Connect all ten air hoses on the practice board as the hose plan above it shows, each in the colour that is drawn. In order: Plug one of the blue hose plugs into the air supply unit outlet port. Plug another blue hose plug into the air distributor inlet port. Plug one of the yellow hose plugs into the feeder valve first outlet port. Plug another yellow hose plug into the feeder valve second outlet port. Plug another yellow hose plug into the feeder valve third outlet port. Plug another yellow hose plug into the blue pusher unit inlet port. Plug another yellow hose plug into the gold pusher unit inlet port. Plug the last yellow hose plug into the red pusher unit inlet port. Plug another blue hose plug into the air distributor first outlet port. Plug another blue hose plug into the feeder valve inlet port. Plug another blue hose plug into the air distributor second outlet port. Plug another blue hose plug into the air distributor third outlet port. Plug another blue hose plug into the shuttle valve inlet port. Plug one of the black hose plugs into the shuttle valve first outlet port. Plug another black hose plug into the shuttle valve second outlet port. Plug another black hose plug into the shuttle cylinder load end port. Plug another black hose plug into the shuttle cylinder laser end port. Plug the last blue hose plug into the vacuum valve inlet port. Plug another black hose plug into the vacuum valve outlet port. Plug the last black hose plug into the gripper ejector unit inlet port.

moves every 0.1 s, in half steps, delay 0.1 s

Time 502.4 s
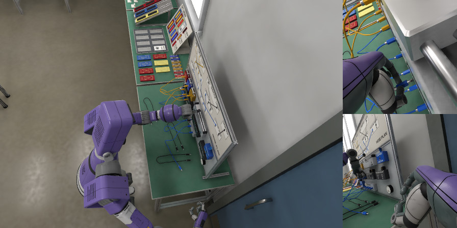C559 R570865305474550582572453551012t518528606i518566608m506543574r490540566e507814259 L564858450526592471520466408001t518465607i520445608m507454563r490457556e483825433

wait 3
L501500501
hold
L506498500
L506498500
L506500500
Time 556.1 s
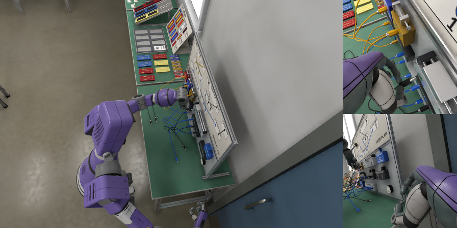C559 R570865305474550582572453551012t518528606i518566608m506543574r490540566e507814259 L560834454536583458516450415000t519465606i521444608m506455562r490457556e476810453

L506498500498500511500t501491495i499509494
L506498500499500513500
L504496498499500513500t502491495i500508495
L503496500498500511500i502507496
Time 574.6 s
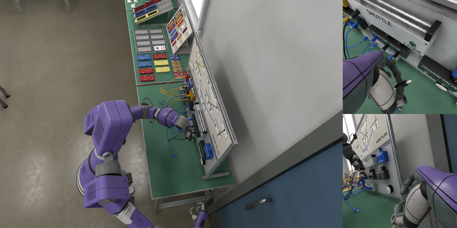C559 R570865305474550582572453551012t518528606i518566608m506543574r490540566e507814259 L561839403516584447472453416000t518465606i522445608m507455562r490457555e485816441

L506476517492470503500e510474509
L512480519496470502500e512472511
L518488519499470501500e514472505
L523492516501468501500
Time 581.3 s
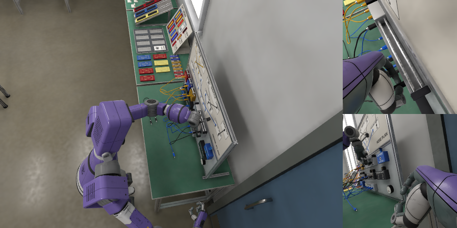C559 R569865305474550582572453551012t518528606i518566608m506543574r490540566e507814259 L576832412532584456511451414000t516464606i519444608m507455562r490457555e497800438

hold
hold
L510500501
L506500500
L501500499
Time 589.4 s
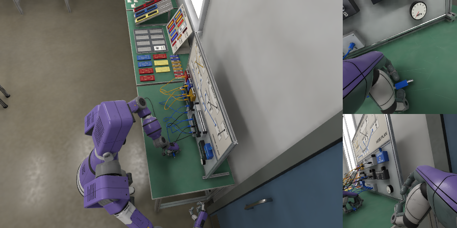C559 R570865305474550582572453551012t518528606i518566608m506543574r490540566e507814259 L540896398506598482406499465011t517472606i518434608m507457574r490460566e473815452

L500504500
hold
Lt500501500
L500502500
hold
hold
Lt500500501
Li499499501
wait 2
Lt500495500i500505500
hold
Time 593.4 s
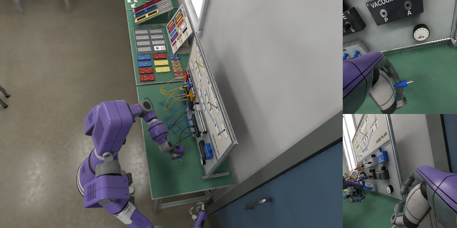C559 R570865305474550582572453551012t518528606i518566608m506543574r490540566e508814259 L550882387508597478418494444001t517465606i519444608m507455562r490457556e482815445

L521470489493468505500
L522470491494468503500
L521472495494470503500e524494476
L519474503494470503500
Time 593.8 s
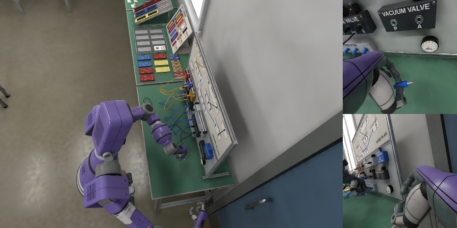C559 R570865305474550582572453551012t518528606i518566608m506543574r490540566e507814259 L555875385511596474436487424001t517465606i520444608m507455562r490457556e488815438

L517474508493468502500
L513478509492468503500
L513476512492470503500
L516476512493470502500
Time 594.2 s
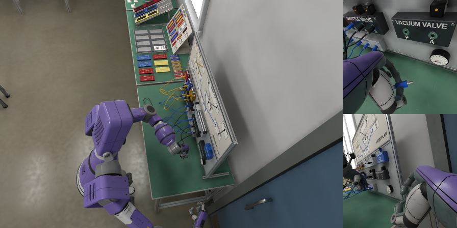C559 R570865305474550582572453551012t518528606i518566608m506543574r490540566e507814259 L558870387515595472454482413001t517465606i520444608m507455562r490457556e490815436

L516478512493468502500
L515478511493468502500e514492488
L516476512493468502500
L519476512493470502500
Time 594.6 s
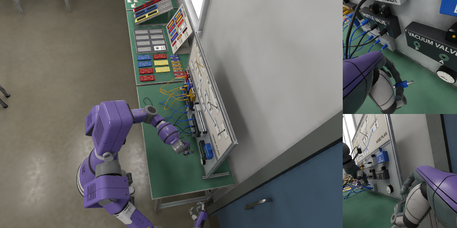C559 R570865305474550582572453551012t518528606i518566608m506543574r490540566e507814259 L562864390522593471479475405001t517465606i520444608m507455562r490457556e493813433

L518482513493470502500
L518488513493470502500
L519492515492468500500
L520492513492468500500
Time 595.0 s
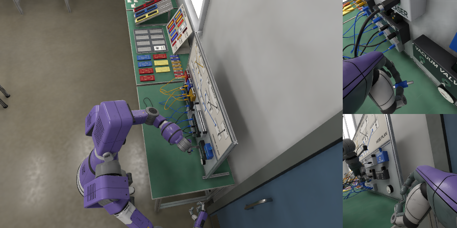C559 R570865305474550582572453551012t518528606i518566608m506543574r490540566e507814259 L566861392526592471498470404001t517465606i520444608m507455562r490457556e495813430

L520494513492468500500t503492496i500507496
L522492515494470500500
L518494513494474500500t503490495i501509495
L512494508496482499500t501491496i501507497
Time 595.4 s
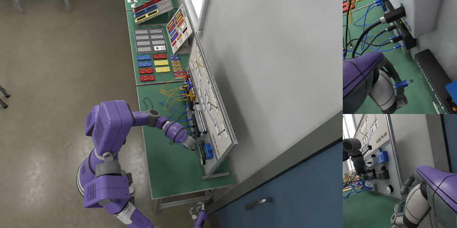C559 R570865305474550582572453551012t518528606i518566608m506543574r490540566e507814259 L571859396533590473522464409001t519466606i519445607m507455562r490457556e498812425

L506496503499490499500e507492498
L501498501500496500500
hold
hold
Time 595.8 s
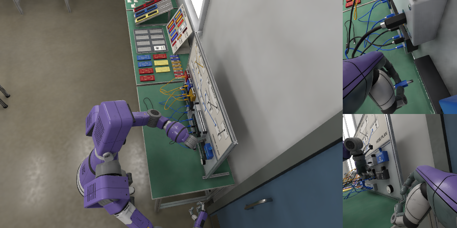C559 R570865305474550582572453551012t518528606i518566608m506543574r490540566e507814259 L572859396535590474527463411001t518465606i519444608m507455562r490457556e499811425

hold
L503498500
L507496501500502497500
L508496500
L508498500
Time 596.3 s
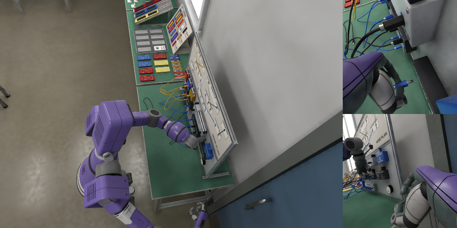C559 R570865305474550582572453551012t518528606i518566608m506543574r490540566e507814259 L573858396536589473525463411001t518465606i519444608m507455562r490457556e499811425

L508498500501502499500
L508498500
L506498500
L501498501499500499500
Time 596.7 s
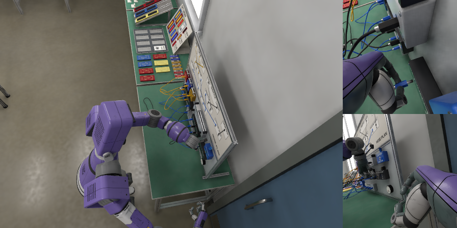C559 R570865305474550582572453551012t518528606i518566608m506543574r490540566e507814259 L574858396536589473524463410001t518465606i519444608m507455562r490457556e500810424

hold
hold
hold
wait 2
Li502508495
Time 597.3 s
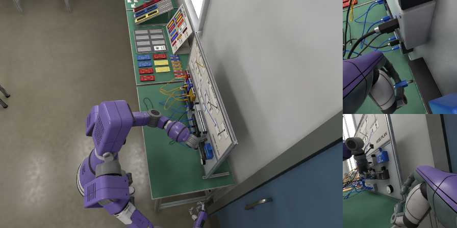C559 R570865305474550582572453551012t518528606i518566608m506543574r490540566e507814259 L574858396537589473524463410001t518465606i519444608m507455562r490457556e499810425

L501502499
L501504499
L504504498
L507502501
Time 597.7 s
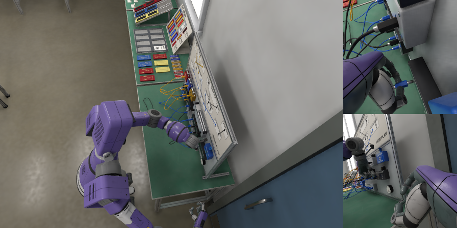C559 R570865305474550582572453551012t518528606i518566608m506543574r490540566e507814259 L575859396536589473524463410000t518465606i520444608m507455562r490457556e499811424

L507500501
L507500501
hold
Lt502489495i501510495
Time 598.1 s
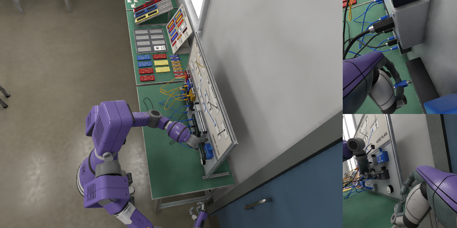C559 R569865305474550582572453551012t518528606i518566608m506543574r490540566e507814259 L576859396536589473524463410000t518465606i520444608m507455562r490457556e500810424

Lt502487493i501512493
Lt503485492i502513492
Lt503484491i502515490
Lt503483490i502517489
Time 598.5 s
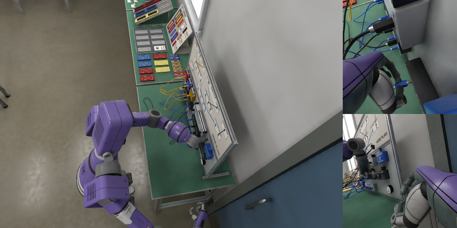C559 R570865305474550582572453551012t518528606i518566608m506543574r490540566e507814259 L576859397537589473524463410000t518464606i519444607m507455562r490457556e500810424

L503500500t504482489i504517489
hold
hold
L504500501
L509500502t504479487i505519486
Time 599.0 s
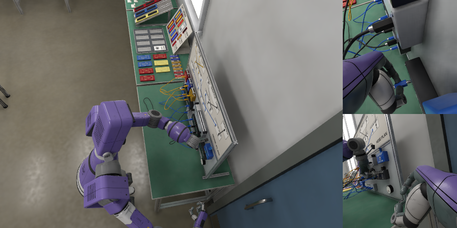C559 R570865305474550582572453551012t518528606i518566608m506543574r490540566e507814259 L576859396537589473524463410000t518464605i519445607m507455562r490457556e500810423

L511498502t504478486i505520485
L513498501
L513498501
L514498502
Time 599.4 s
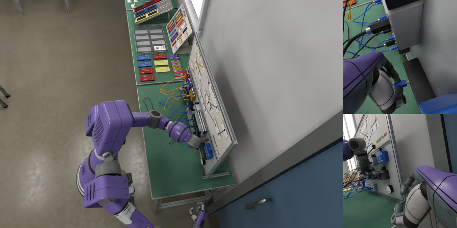C559 R569865305474550582572453551012t518528606i518566608m506543574r490540566e507814259 L577858396536589473524463410000t517464605i519444607m507455562r490457556e501810423

L517498502
L518498501
L518500501
L517498502
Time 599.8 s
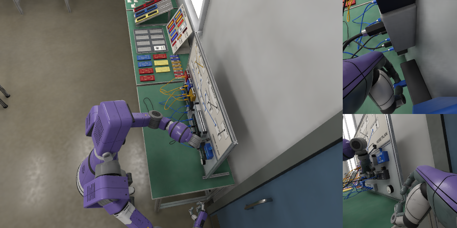C559 R569865305474550582572453551012t518528606i518566608m506543574r490540566e507814259 L579858397536589473524463410000t516463605i519444607m507455562r490457556e502809421

hold
hold
hold
hold
hold
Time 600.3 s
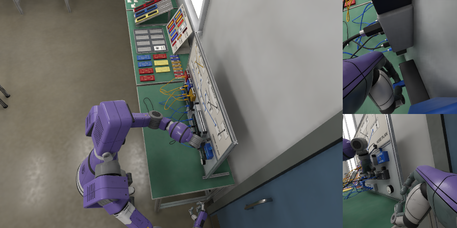C559 R569865305474550582572453551012t518528606i518566608m506543574r490540566e507814259 L579858397536589473525463410000t515463605i519444607m507455562r490457556e502809421

L510498501
L507498501
L506498500
L501500499
L499500499
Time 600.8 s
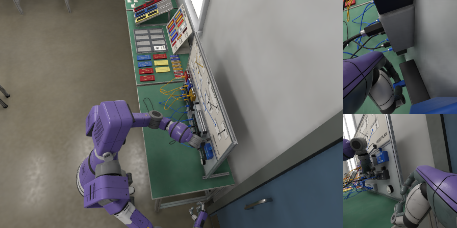C559 R570865305474550582572453551012t518528606i518566608m506543574r490540566e507814259 L579858397537589473524463410000t516463605i519444607m507455562r490457556e501809422

L496498499
hold
hold
Lt504479486i505521485
hold
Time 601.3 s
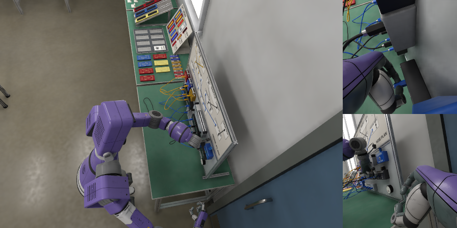C559 R570865305474550582572453551012t518528606i518566608m506543574r490540566e507814259 L578858397536589473524463410000t517464605i519444607m507455562r490457556e501809422

hold
L500500500
Lt502483490i503516489
L501500501t501494497i501506497
Lt501501500i499500500
Lt501501500i500499500
L500500500t501502500i500499500
Lt501503500i500499499
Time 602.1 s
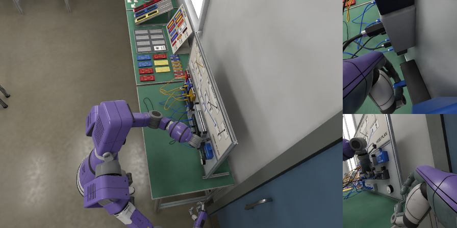C559 R570865305474550582572453551012t518528606i518566608m506543574r490540566e507814259 L579858397537589473524463410002t517465606i519442608m507455562r490457556e501809422

Lt500506501i499494499m500500502r500501502
Li499493500m500501506r500502505
Lt500502500i499495500m500502507r500501505
Li500499500m500501507r500501505
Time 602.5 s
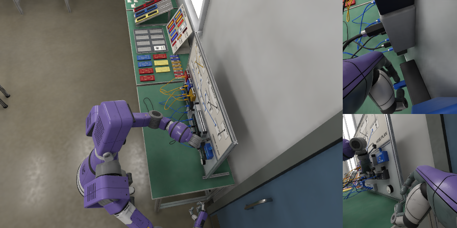C559 R570865305474550582572453551012t518528606i518566608m506543574r490540566e507814259 L579858397537589473524463410010t517471606i518437607m507456565r490458558e501809422

Lt501499500m499500506r500501505
hold
Lr500501503
hold
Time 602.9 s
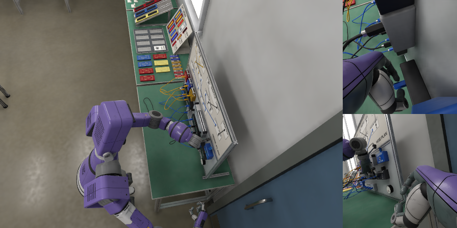C559 R570865305474550582572453551012t518528606i518566608m506543574r490540566e507814259 L579858397537589473524463410009t517470606i518436607m506457573r490459565e501809422

hold
L487496493503502500500
L474490484504506501500
L466482475507514501500
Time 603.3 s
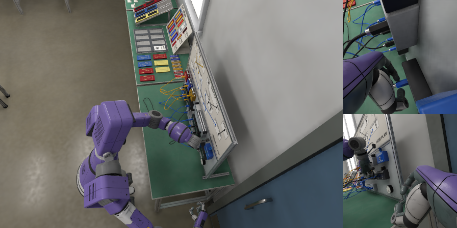C559 R570865305474550582572453551012t518528606i518566608m506543574r490540566e507814259 L577857396536589474523464410009t518470606i518436607m506457574r490460566e501810422

L463474466510520501500
L467476462513526501500i500501500e502492507
L471484460513530501500
L470494464510532501500
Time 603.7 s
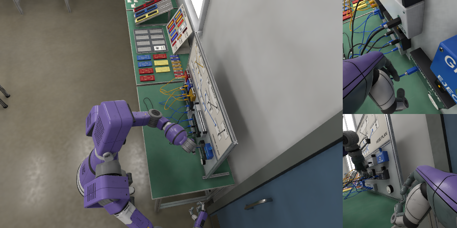C559 R570865305474550582572453551012t518528606i518566608m506543574r490540566e507814259 L569853388532592475508472404009t518470606i518436608m506457574r490460566e500810424

L468502470507532501500
L468506473507530501500
L469506472507530501500
L469504469506532500500
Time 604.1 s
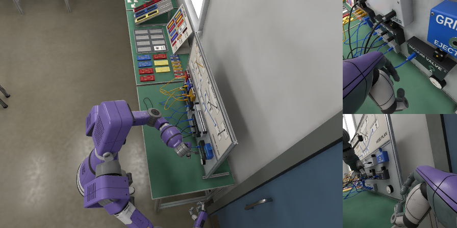C559 R570865305474550582572453551012t518528606i518566608m506543574r490540566e507814259 L562853382525593474485478404009t518470606i518436608m506457574r490460566e499810426

L466504469506532500500
L465506470506532500500e495496512
L464506475507532498500
L458508486507532498500
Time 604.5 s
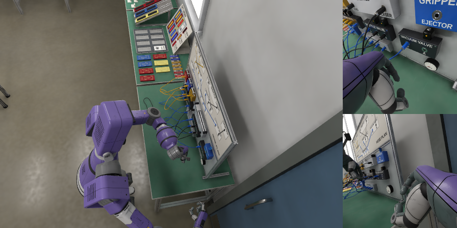C559 R570865305474550582572453551012t518528606i518566608m506543574r490540566e507814259 L553854374519595474459483410009t518470606i518436608m506457574r490460566e497811429

L450514498506532500500
L448518504506532500500
L445522507504532498500
L447522508504532498500
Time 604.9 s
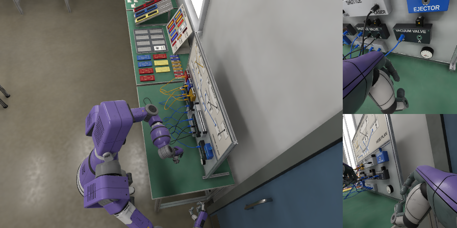C559 R570865305474550582572453551012t518528606i518566608m506543574r490540566e507814259 L543858374514596474440488421009t518470606i518436608m506457574r490460566e493812435

L448520509506532497500e472494539
L445520509506532497500
L445518509506532497500
L447516511506532500500
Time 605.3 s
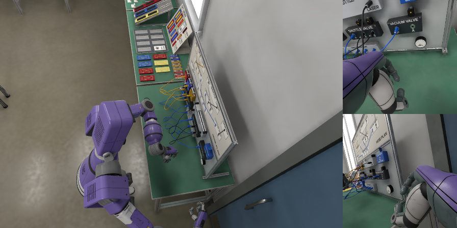C559 R570865305474550582572453551012t518528606i518566608m506543574r490540566e507814259 L530862377510596475421493439009t518470606i518436608m506457574r490460566e484811446

L449518511506532500500
L451518515504530498500
L452520526504526498500e456484542
L455524551503520497500
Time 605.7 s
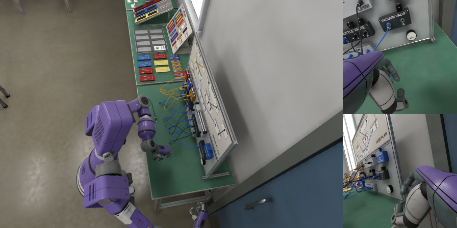C559 R570865305474550582572453551012t518528606i518566608m506543574r490540566e507814259 L520866379506597477410495456009t518470606i518436608m506457574r490460566e478811451

L461526575503514497500
L460528588503510497500
L461528589501508499500e407454554
L461528592501508499500
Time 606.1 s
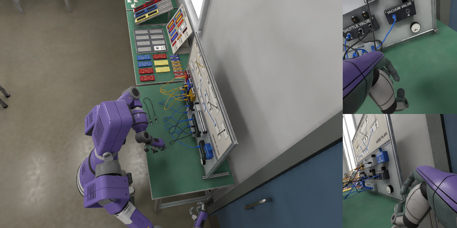C559 R570865305474550582572453551012t518528606i518566608m506543574r490540566e508814259 L510872398506598479406498467009t518470606i518436608m506457574r490460566e456802466

L464524595503508497500
L463522591500508497500
L463524591500506497500
L470526589501506499500
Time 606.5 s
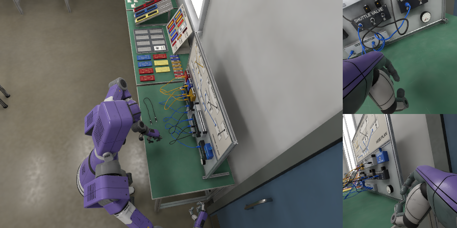C559 R570865305474550582572453551012t518528606i518566608m506543574r490540566e507814259 L502878418507598479404501472009t518470606i518436608m506457574r490460566e437791472

L477530593
L486530593500502500500
L489530598
L489526595
